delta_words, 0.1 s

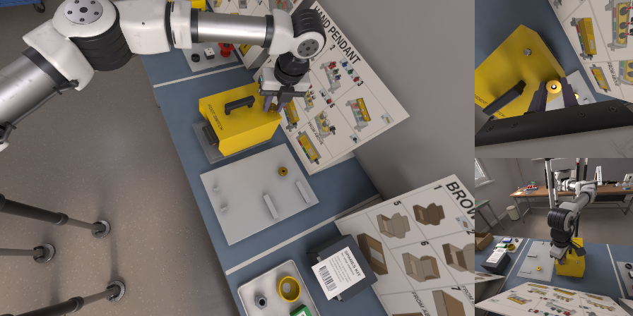R 168 501 382, 0 100 0, 100 0 7, 27. Base. Camera 652, 13 91 40, 99 -14 0

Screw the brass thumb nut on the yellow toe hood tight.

R right 0 cw 31 close 27 B500500500
